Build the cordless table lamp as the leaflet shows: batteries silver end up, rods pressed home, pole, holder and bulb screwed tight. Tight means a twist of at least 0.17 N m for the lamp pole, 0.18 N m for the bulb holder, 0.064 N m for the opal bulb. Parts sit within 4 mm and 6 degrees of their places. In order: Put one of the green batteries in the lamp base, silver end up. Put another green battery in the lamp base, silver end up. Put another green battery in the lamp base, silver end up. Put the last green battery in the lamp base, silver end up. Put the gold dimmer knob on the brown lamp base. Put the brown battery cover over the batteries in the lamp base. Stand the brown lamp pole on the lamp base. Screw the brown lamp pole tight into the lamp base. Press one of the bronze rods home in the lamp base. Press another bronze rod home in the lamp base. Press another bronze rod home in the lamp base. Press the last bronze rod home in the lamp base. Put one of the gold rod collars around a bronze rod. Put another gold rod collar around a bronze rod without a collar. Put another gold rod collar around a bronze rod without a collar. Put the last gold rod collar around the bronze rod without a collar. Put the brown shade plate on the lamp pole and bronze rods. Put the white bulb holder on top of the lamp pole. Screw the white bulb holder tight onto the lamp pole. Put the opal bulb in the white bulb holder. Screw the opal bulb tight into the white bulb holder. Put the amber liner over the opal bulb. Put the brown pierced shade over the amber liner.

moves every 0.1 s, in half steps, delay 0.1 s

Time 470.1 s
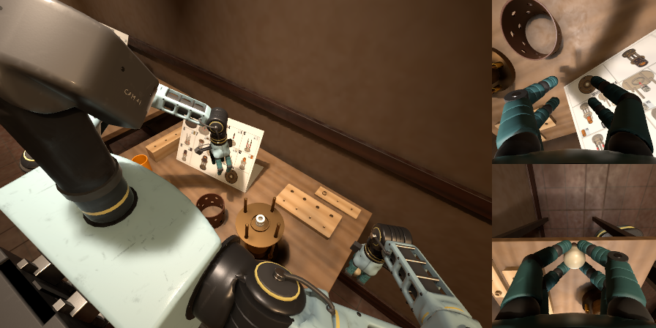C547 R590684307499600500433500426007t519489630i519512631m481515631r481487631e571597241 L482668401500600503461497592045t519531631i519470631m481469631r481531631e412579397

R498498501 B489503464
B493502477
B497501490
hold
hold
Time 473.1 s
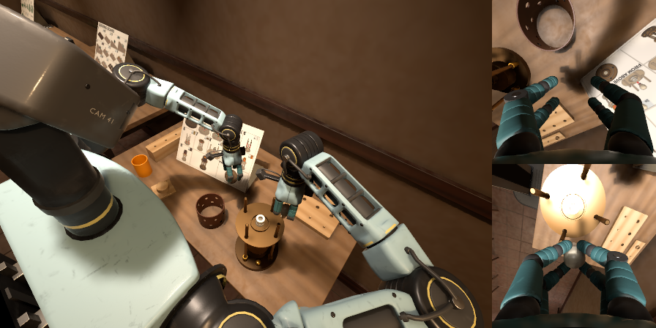C547 R530633335501600501526499597005t519490630i519512630m481514631r481487630e566593270 L491668393501600503472498596045t519531631i519470631m481469631r481531631e422579397

R431490511500406500500e483468549
R455534507500438500500
R479570503
R494580500i500496498m500495498r500506498
R498570500i500495498
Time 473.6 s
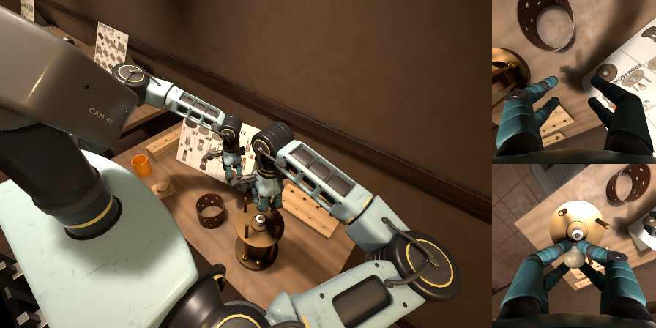C547 R517634339501600500467500594005t519490630i519512630m481514631r481487630e564590279 L491668393501600503472498596045t519531631i519470631m481469631r481531631e421579397

R499544498m500494498r500507498
R499524498
R499508498i500496498m500496498r500506498
Rt499501500i500497499m500497499r500504499
hold
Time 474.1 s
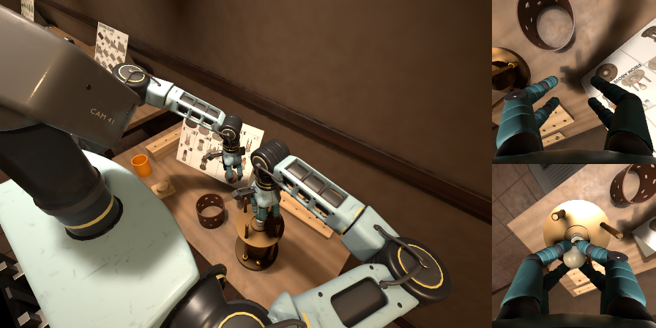C547 R517644339500600500466500594005t519490630i519512630m481514630r481487631e563594278 L491668393501600503472498596045t519531631i519470631m481469631r481531631e421579397

Rr500504498
hold
hold
hold
hold
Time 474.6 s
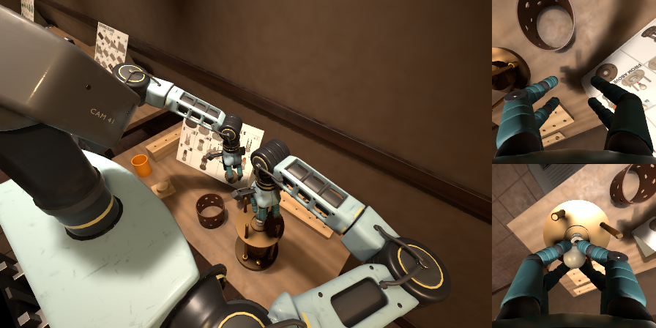C547 R517644339500600501466500594006t519490631i519512630m481514631r481487631e563594278 L491668393501600503472498596045t519531631i519470631m481469631r481531631e421579397

R501500496
hold
hold
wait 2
R496500501
R494502507
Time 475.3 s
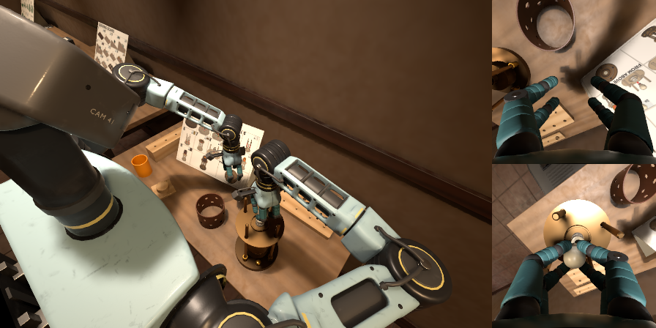C547 R517644339500600501466500594006t519490631i519512630m481514631r481487631e564594278 L491668393501600503472498596045t519531631i519470631m481469631r481531631e421579397

R494502507
R495502505
hold
hold
hold
R499498498503500505500
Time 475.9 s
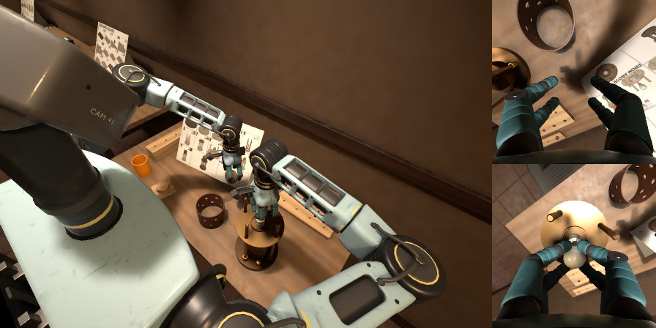C547 R516644340500600501466500594006t519490631i519512630m481514631r481487631e563594280 L491668393501600503472498596045t519531631i519470631m481469631r481531631e421579397

R500498498504500509500
R500498498505500514500
R500498498506500516500
R500498498506500516500
R500498498506500516500
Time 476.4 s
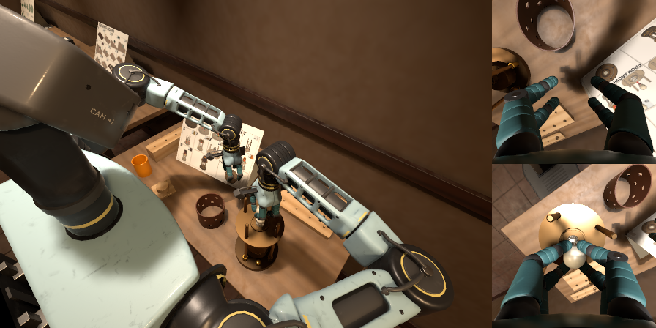C547 R516644340492600504467494594006t519490631i519512630m481514631r481487631e564596276 L491668393501600503472498596045t519531631i519470631m481469631r481531631e421579397

R500498498506500516500
R500500498506500516500
R500498498506500516500
R500498498506500516500
R501498496506500516500
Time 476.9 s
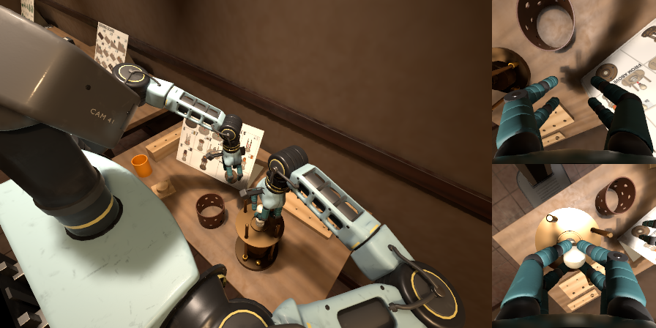C547 R516644341479597509468485594006t519490631i519512630m481514631r481487630e566598269 L491668393501600503472498596045t519531631i519470631m481469631r481531631e421579397

R499500498505500514500
R499500498504500509500
R499500498502500507500
hold
hold
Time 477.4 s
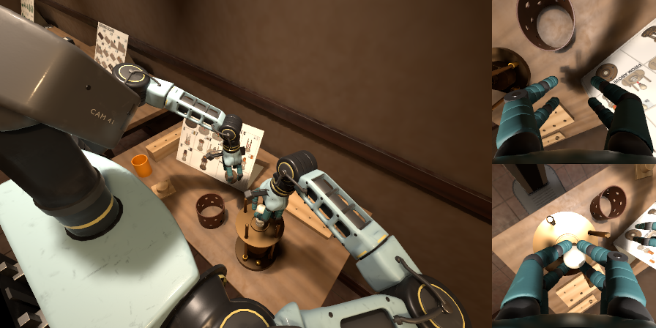C547 R516644340472595511469480593006t519490631i519512630m481514631r481487630e566599266 L491668393501600503472498596045t519531631i519470631m481469631r481531631e421579397

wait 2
R498500500500500498500
R498502500
R498508500
R499512498
R499514498
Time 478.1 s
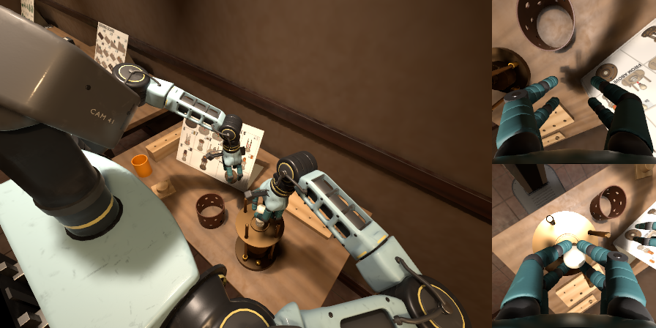C547 R516645341473596512469480593006t519490631i519512630m481514631r481487630e566599266 L491668393501600503472498596045t519531631i519470631m481469631r481531631e421579397

R499514498
R499514498
R499498498
Rt500502499i500496498m500496498r500505498
R498498500
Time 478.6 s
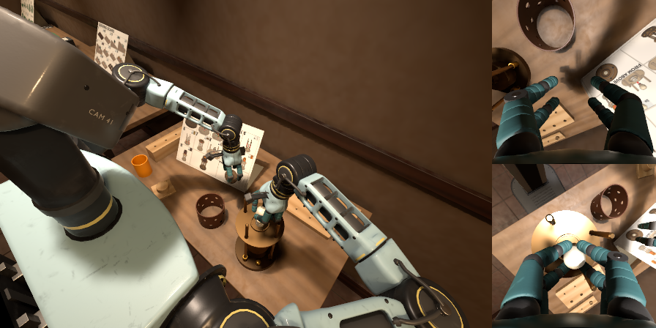C547 R516646340473596512469480593006t519490631i519511630m481514630r481487630e566600266 L491668393501600503472498596045t519531631i519470631m481469631r481531631e422579397

hold
Ri500496499
hold
hold
R499496498
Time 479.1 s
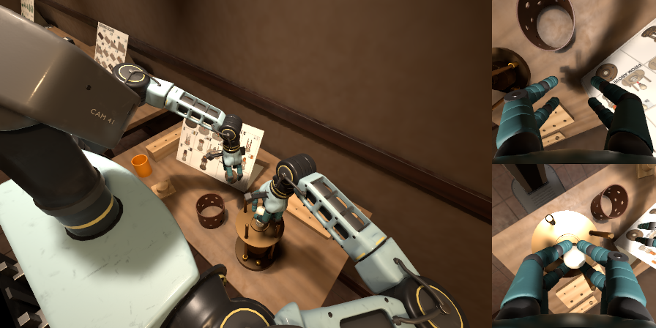C547 R516646340473596512469480593005t519490630i519512630m481514630r481487630e566600266 L491668393501600503472498596045t519531631i519470631m481469631r481531631e421579397

R499494498
R499492498
hold
hold
hold
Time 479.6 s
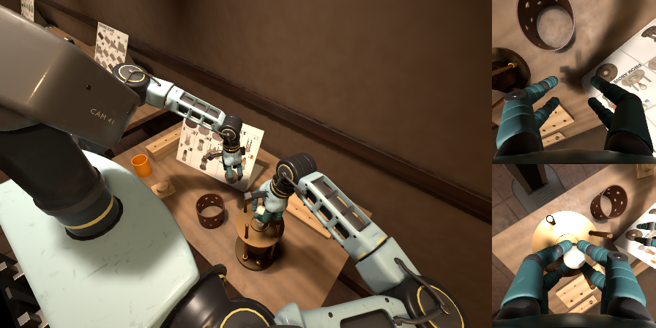C547 R516645340473596512469480593005t519490630i519512630m481514630r481487630e566600266 L491668393501600503472498596045t519531631i519470631m481469631r481531631e421579397

hold
R500500498498500500500
R500502498
R499506498
R499510498
R499512498
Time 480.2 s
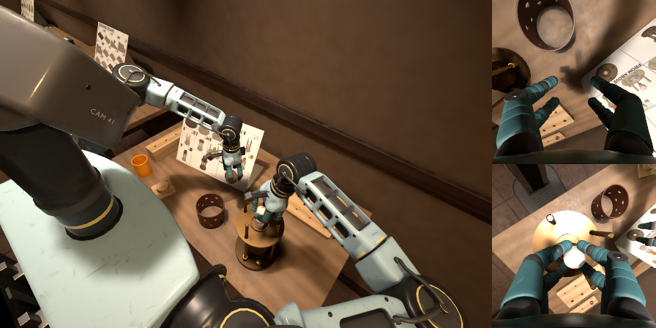C547 R516646340473596511469481593005t519490630i519512630m481514630r481487630e566600266 L491668393501600503472498596045t519531631i519470631m481469631r481531631e421579397

R499514498
R499498498i500495498m500494498r500506498
hold
hold
hold
